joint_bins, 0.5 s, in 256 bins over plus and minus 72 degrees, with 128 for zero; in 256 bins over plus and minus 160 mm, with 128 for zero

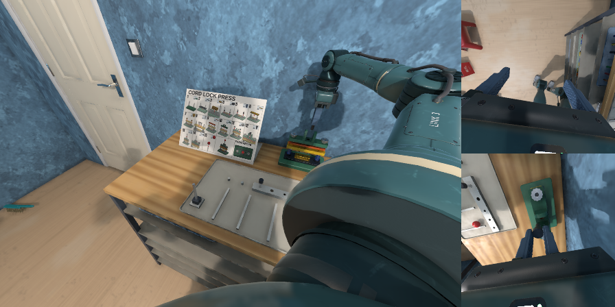R joints -4 100 0 58 100 -92 -57, 318 -707 1052, 0 0 -100, 44 -90 0, 21. L joints 97 75 -79 129 94 -99 63, 365 300 1076, 17 3 -98, 17 -99 0, 110. Torso joints 419. Base. Head -42 38. Camera 93 -58 1359, 58 -53 -62, -67 -74 0

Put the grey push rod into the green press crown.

113 131 136 121 134 131 124 0 128 128 128 128 128 128 128 254 128 128 128 128 128 128
